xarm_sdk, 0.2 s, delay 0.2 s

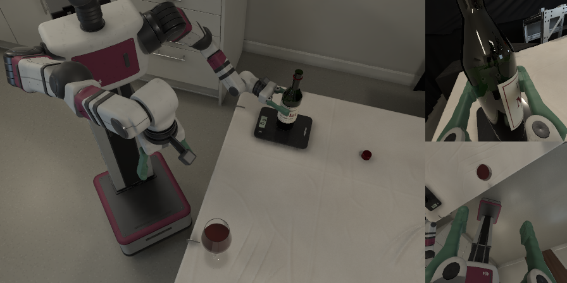R 528 3 562, 0 0 -100, 0 -100 0, 100. L 270 603 164, 89 45 -1, 45 -89 1, 74. Camera 990 -131 1317, -50 28 -82, 47 88 1
right.set_servo_cartesian([527.8, 3.3, 561.8, 179.9, 0.0, 0.1])
right.set_gripper_position(850)
left.set_servo_cartesian([270.3, 602.7, 164.1, 123.9, -89.3, 83.0])
left.set_gripper_position(627)

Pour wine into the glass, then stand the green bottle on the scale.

right.set_servo_cartesian([527.8, 3.4, 562.1, 179.9, 0.1, 0.0])
left.set_servo_cartesian([269.3, 602.6, 160.1, 121.5, -89.5, 85.5])
left.set_gripper_position(510)
